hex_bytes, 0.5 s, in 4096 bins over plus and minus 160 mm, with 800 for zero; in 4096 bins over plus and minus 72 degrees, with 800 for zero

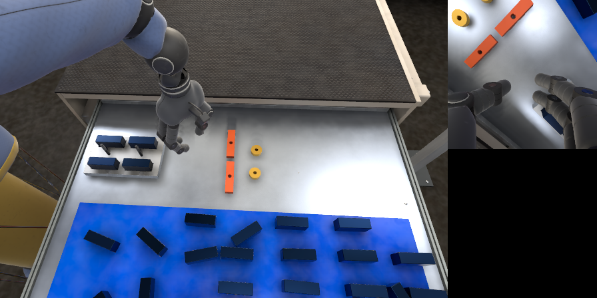R -101 559 366, 2 100 0, -75 1 -66, 35, tips 0 -30 177, 15 28 178, -15 28 178. Base. Camera 670, -2 86 50, 100 3 0

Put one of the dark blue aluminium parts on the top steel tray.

589D3E8108037FF40CC47800800800800800800800800800800800800
